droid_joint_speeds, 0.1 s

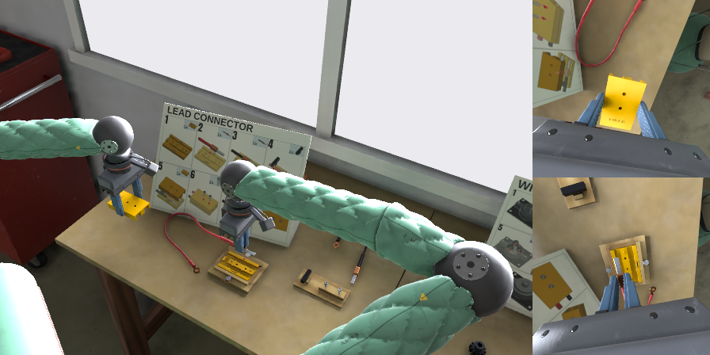R joints -48 129 60 126 113 -79 -5, 596 -206 948, 0 1 -100, -95 32 0, 10. L joints 112 41 -92 118 -70 93 -32, 629 93 993, 0 0 -100, -95 32 0, 55. Torso joints 457. Base. Camera -182 -423 1858, 74 15 -65, 21 -98 1

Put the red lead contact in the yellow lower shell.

[-0.05, 0.01, -0.05, 0.02, -0.07, 0.07, 0.02, 1.00, 0.00, 0.00, 0.00, 0.00, 0.00, 0.00, 0.00, 0.59, 0.000, 0.000, 0.000, 0.00]
